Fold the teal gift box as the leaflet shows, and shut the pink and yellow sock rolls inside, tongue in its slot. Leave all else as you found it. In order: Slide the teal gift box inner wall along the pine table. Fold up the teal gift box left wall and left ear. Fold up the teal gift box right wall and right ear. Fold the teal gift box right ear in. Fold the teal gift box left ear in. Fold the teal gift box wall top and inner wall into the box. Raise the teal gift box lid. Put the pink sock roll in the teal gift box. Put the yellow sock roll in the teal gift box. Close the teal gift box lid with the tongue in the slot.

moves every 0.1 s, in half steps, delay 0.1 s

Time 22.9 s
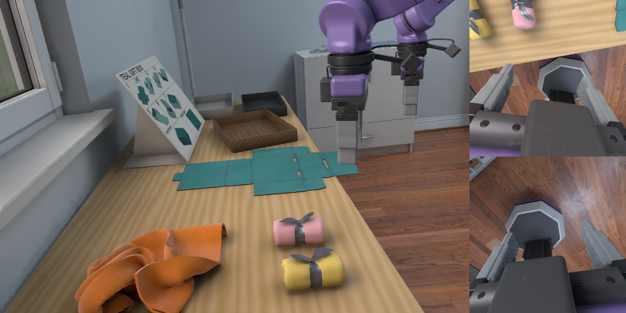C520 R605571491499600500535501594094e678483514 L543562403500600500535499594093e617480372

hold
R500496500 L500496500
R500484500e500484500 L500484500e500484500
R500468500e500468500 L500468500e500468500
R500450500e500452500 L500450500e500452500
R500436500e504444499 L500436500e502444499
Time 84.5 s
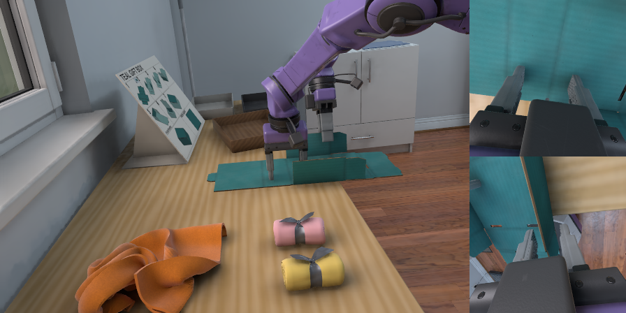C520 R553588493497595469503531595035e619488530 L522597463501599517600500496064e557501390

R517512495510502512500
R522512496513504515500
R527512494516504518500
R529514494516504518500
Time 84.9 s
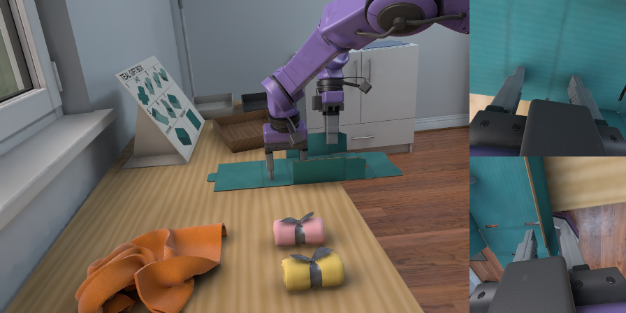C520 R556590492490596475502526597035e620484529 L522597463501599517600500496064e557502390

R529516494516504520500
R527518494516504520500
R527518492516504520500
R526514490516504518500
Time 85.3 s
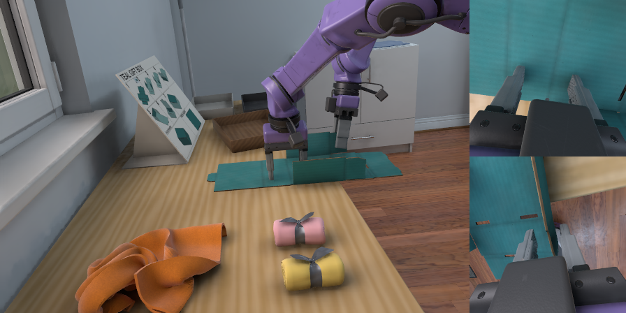C520 R561592491478596484502517599035e621476521 L522597463501599517600500496064e557502390

R524512491513504515500
R519508494510502512500
R514508498507502510500
R508504498
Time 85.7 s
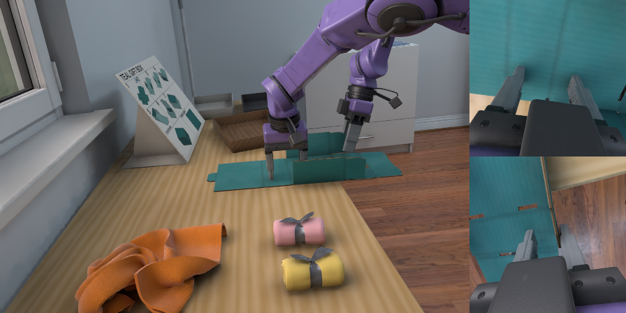C520 R565594489469595491503510599035e619468503 L522597463501599517600500496064e557502390

R503504495
R497502490
R497502488
R496502485
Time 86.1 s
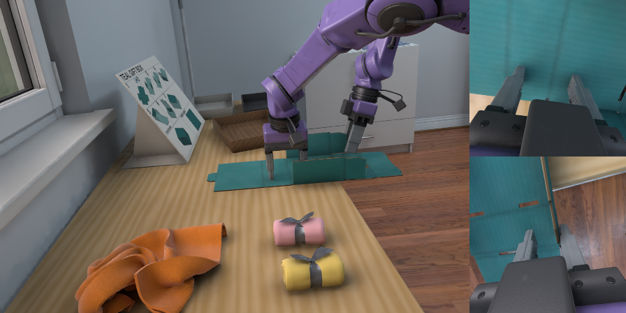C520 R566594488467594492503509600035e618467499 L522597463501599517600500496064e557501390

R494500481
R491500477
R487500477
R483500478
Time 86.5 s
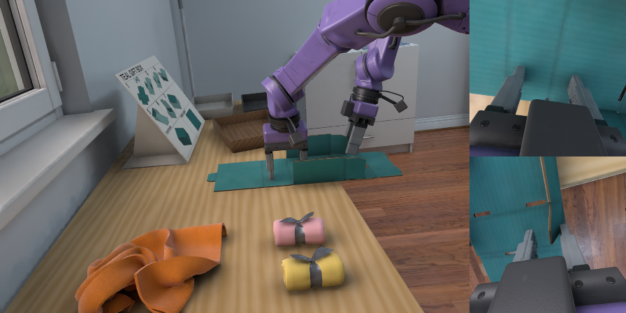C520 R565594485468594493503509600036e618467496 L522597463501599517600500496064e557501390

R481500478
R478502481
R479504483
R477504484
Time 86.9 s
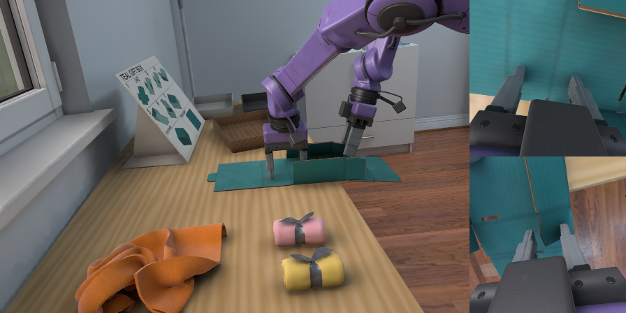C520 R563593483468594493504508600037e617468494 L522597463501599517600500496064e557502390

R472504483
R470506482
R470508482
R467508478
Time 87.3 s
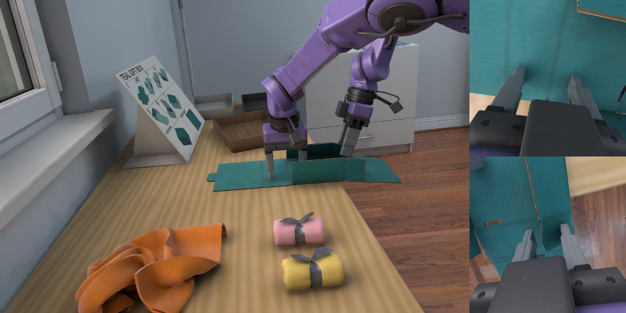C520 R560593482468594494504507600037e616468493 L522597463501599516600500496064e557502390

R471512479
R468512482
R465514485
R468514497
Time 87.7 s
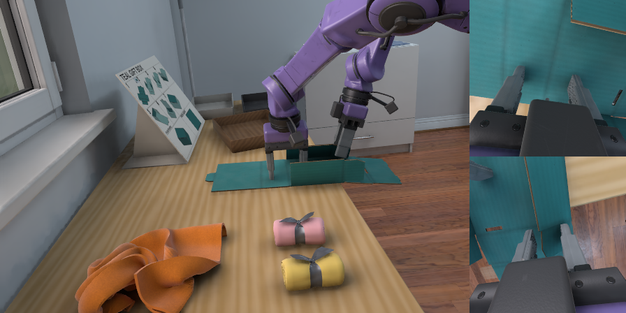C520 R557593481468595495504507600037e615470494 L522597463501599517600500496064e557502390

R468514503
R471514506
R478510504
R482508503 L499514504502498499500
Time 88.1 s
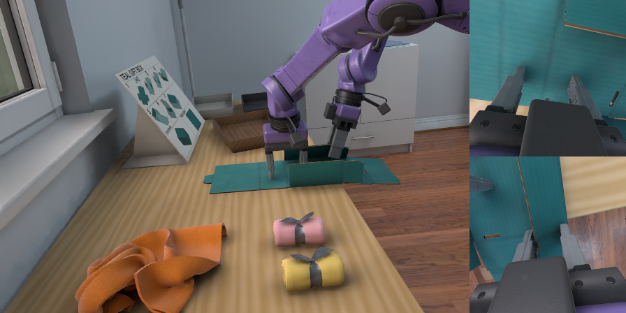C520 R553593482468595494503507600036e614472497 L522597463501599516600500496064e557502390

R482508503
hold
hold
hold
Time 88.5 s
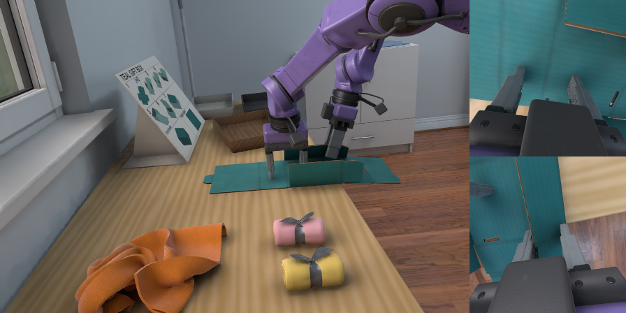C520 R552593482468594493503508600036e613472498 L522597463501599517600500496064e557502390

hold
R494506500
R492504502498500501500
R493502506
R493500510
R494496514498502501500
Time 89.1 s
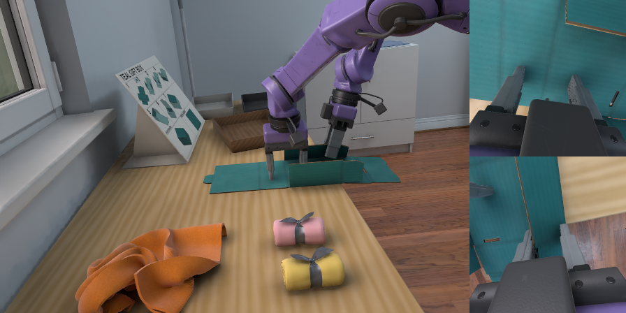C520 R552593483468594493503508600036e614473499 L522597463501599517600500496064e557502390

R497496518
R499496519
R500496521e509500524
R500498523
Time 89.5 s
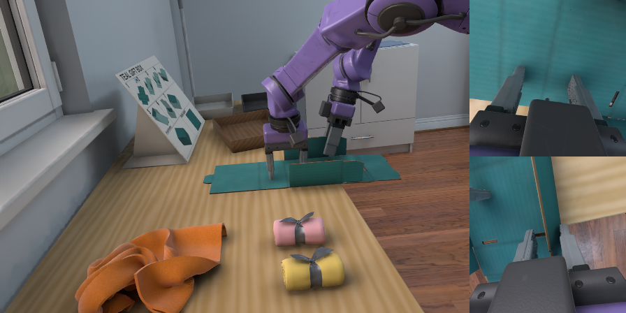C520 R551592485467594493504509600035e614472501 L522597463501599517600500496064e557501390

R502500520
R500500515
hold
hold
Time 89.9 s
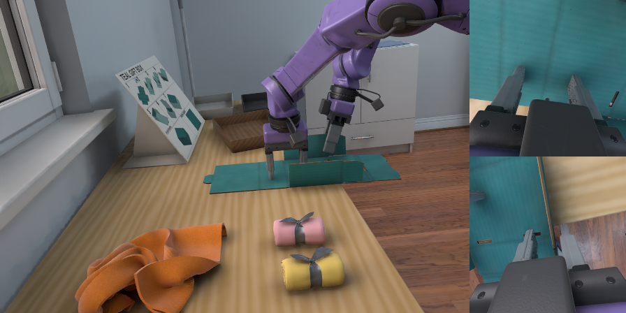C520 R552592488467594493504509600035e616472505 L522597463501599517600500496064e557502390

hold
L498502501500500500500
hold
hold
hold
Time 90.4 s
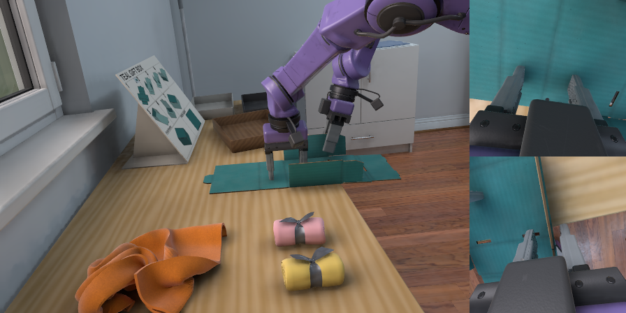C520 R552592488468594493504509600035e616472505 L522597463501599516600500496064e557501390

hold
R502498499 L498502501502500499500
R506496500 L499500502504500499500
R511494503499500496500 L499500502508500500500
R516494504499500490500 L501498502512500499500
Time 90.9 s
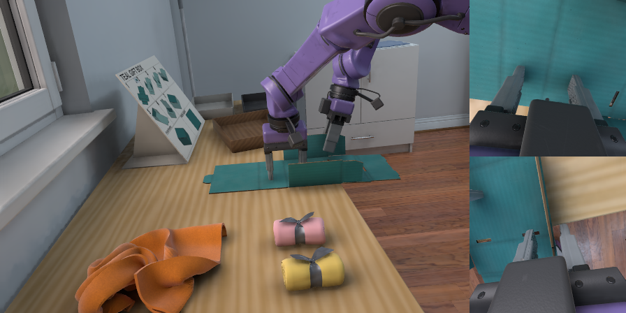C520 R552591488468594493504509600035e616472505 L522597463501598518600499496064e557501389

R520494505497498482500 L500498500516500499500
R526494503497498476500 L500496500518502499500
R528494502496496472500 L499496498518500499500
R530494502497496470500 L500496500518500499500
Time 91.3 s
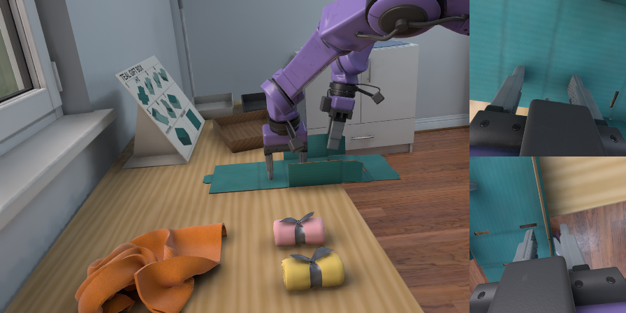C520 R555590489477597492504510599035e617472510 L522597463502597526600499496064e556501385

R525496501497496470500 L502498499518500499500
R523496502496498472500 L500498500518500499500
R517498501498498478500 L502500499516500499500
R515498502498498484474 L499504498
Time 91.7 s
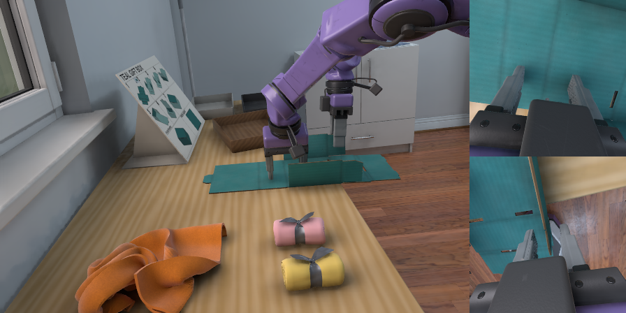C520 R560589489494599490504511599035e617476516 L522596463502593536600499496064e555503378

R511498501 L501508498506500500500
L501510498
R502502499499500498500 L501512498
R500502500
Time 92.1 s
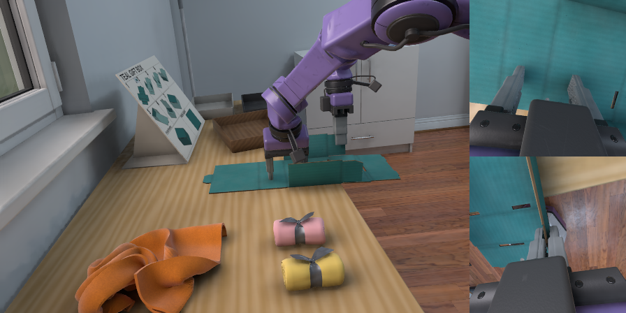C520 R561589490498599489504511599008e617477517 L522596463502592540600500496064e555503377

hold
hold
R498500501500506500500
R498500499499512498500
R497500497501520498500
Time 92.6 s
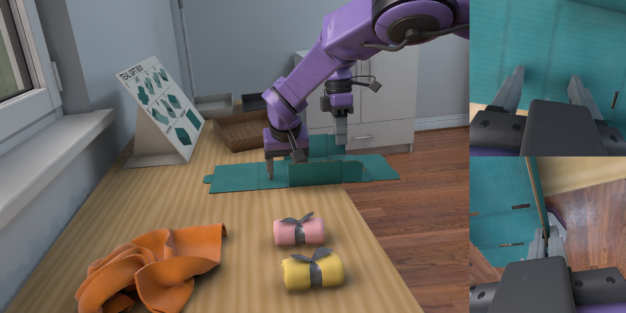C520 R561589490498599489506511599008e617477516 L522596463502592540600500496064e554503377

R498500494501526496500
R498500492501534496500
R497500490499540496500
R495500491499542496500
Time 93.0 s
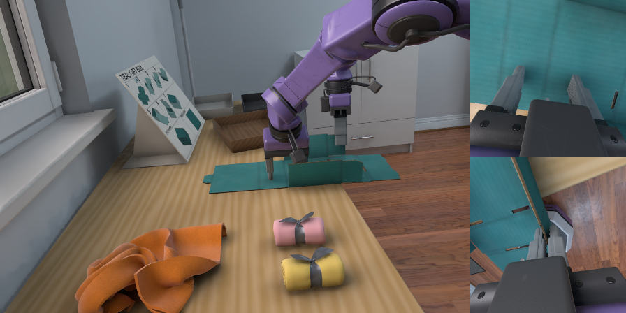C520 R561589489499599490520511597008e616476514 L522596463502592540600500496064e554503377

R495500491499544496500
R495500491501544496500e496494480
R495500489501544496500e496494478
R495500489499544496500
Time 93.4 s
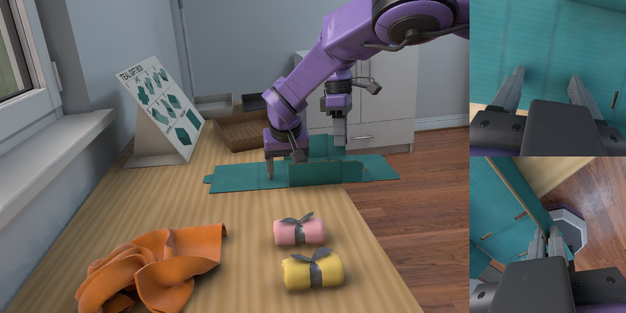C520 R561589487498599490546510588009e616474509 L522596463502592540600500496064e554503377

R495500489499544496500
R493500490499544496500
R493498490498544494500
R493498490498544494500
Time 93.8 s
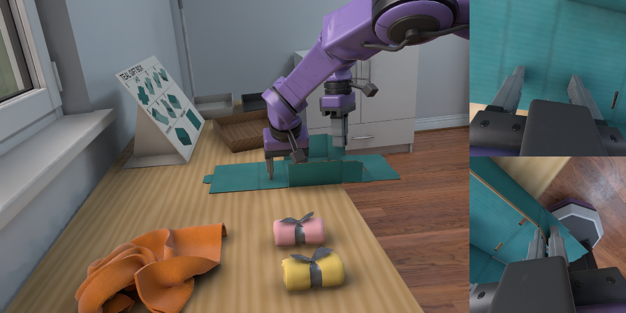C520 R560589485498600490566509574009e615473505 L522596463502592540600500496064e554503377

R493498490499544496500
R491498490501544496500
R491498490501544496500
R489498491499544496500
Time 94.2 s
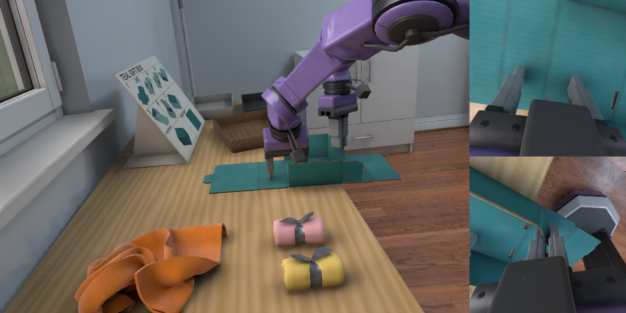C520 R559589483499600490581507558009e614473502 L522596463502592540600500496064e554503377

R489498491499544496500
R488500493499546496500
R486500494499546496500
R486500494499546496500
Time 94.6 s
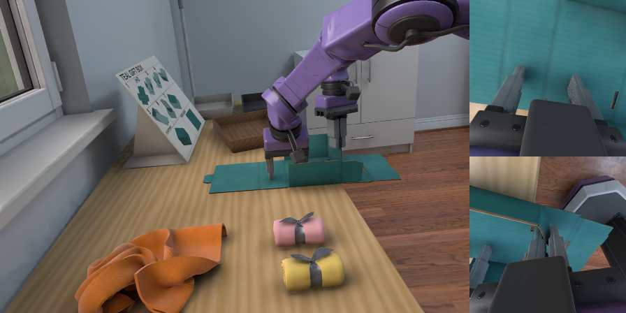C520 R558588482499600490593505536009e613473498 L522596463502592540600500496064e554503377

R486500494499544496500
R486502496501540496500
R489502497501536496500
R489502499499528496500
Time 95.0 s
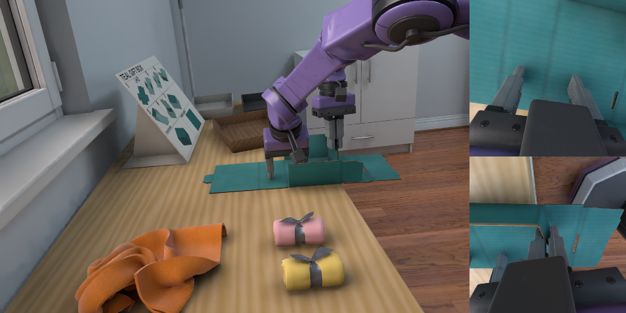C520 R555588481499600491599502511009e612473493 L522596463502592540600500496064e554503377

R491502498499522498500
hold
hold
hold
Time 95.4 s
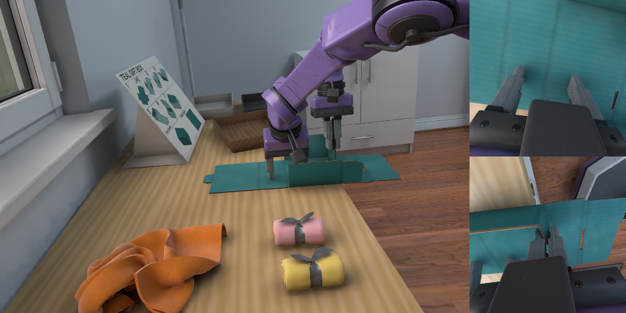C520 R554588480499600491600501501009e612474492 L522596463502592540600500496064e554503377

hold
R498500501500506500500
R496500501499510498500
R494500500499518498500
R491500498499526498500
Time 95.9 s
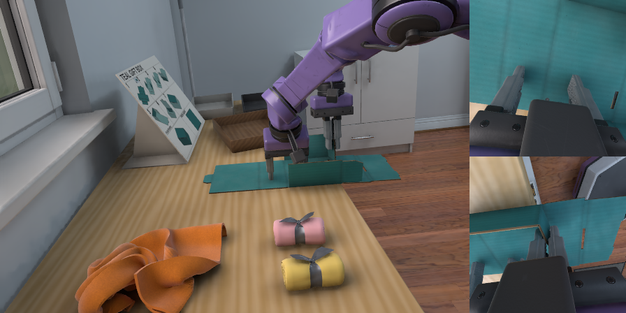C520 R554588480499600491600501498009e612474491 L522596463502592540600500496064e554503377

R491500498501532498500
R489502497501538496500
R489502497499540496500e495506489
R487502499499542496500e494506500
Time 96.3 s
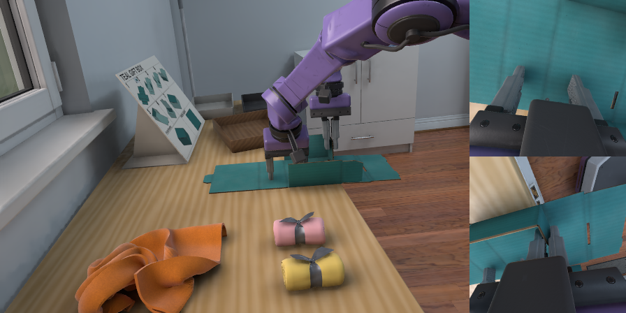C520 R553588480499600491598499481009e611474488 L522596463502592540600500496064e554503377

R486500502499542496500e494506508
R485500504499542496500e495508506
R485500504499542496500e495508506
R485500504501542496500e495508506
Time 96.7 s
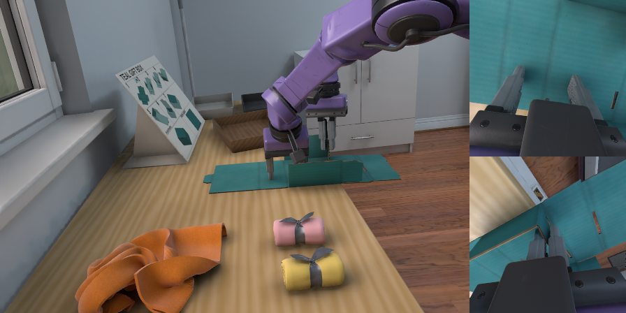C520 R551588480499600491591497458009e610476489 L522596463502592540600500496064e554503377

R485500504501542496500
R487502506501542496500
R487502506499542496500
R490504507499542496500
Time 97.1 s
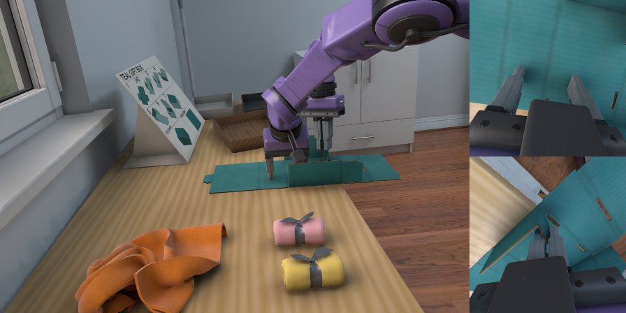C520 R548588481500600491579495438009e609477489 L522596463502592540600500496064e554503377

R490504507499542496500
R492504509501542496500
R492504509501538496500
R492504509501534496500
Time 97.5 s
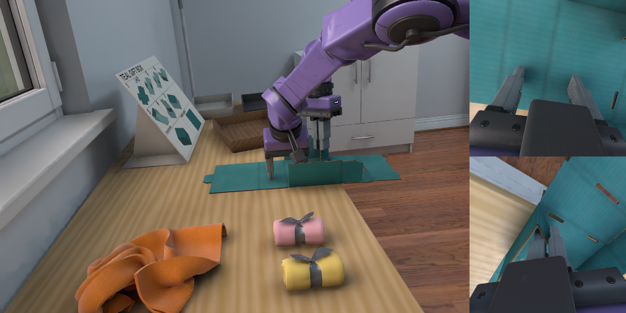C520 R547588481500600491564493424009e609477487 L522596463502592540600500496064e554503377

R493504506499528496500
R493504506499522498500
hold
hold
